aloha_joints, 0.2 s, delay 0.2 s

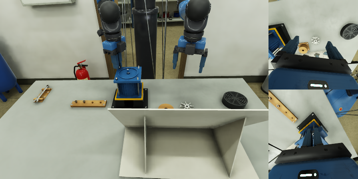R joints -14 -1 106 0 -105 -45, 418 -132 164, 0 0 -100, -86 51 0, 10. L joints -7 5 101 0 -105 -13, 459 171 169, 0 0 -100, 34 94 0, 94. Torso joints 840. Camera 1042 -4 525, -78 -7 -63, -5 100 -6
[-0.117, 0.080, 1.754, 0.001, -1.834, -0.228, 1.00, -0.244, -0.015, 1.848, 0.000, -1.831, -0.789, 0.11, 0.840]

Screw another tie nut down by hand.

[-0.116, 0.080, 1.754, 0.001, -1.834, -0.228, 1.00, -0.256, -0.015, 1.849, -0.004, -1.833, -0.449, 0.10, 0.840]
